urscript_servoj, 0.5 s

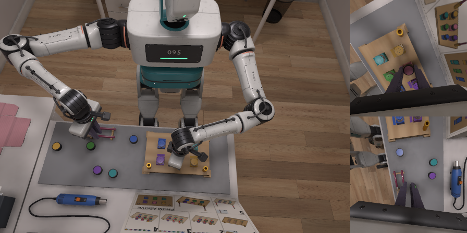R joints 107 70 -101 122 98 -91 -19, 372 -303 132, 0 0 -100, 94 -33 0, 13. L joints 78 15 -80 88 78 -96 141, 463 24 57, 0 0 -100, 94 -35 0, 36. Torso joints 302. Base. Camera 706 -35 989, -43 5 -90, 2 100 5
servoj([1.8743, 1.2178, -1.7626, 2.1277, 1.7075, -1.5960, -0.3325]) # right
rq_move(229) # right
servoj([1.3652, 0.2587, -1.3992, 1.5356, 1.3641, -1.6767, 2.4622]) # left
rq_move(183) # left
set_torso([0.302])
set_base([0.000, 0.000, 0.0000])

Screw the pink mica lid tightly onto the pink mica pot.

servoj([1.8745, 1.2169, -1.7625, 2.1273, 1.7077, -1.5963, -0.3320]) # right
servoj([1.4026, 0.2643, -1.4546, 1.5338, 1.4029, -1.6353, 1.3026]) # left
rq_move(200) # left
set_base([0.000, 0.000, 0.0003])
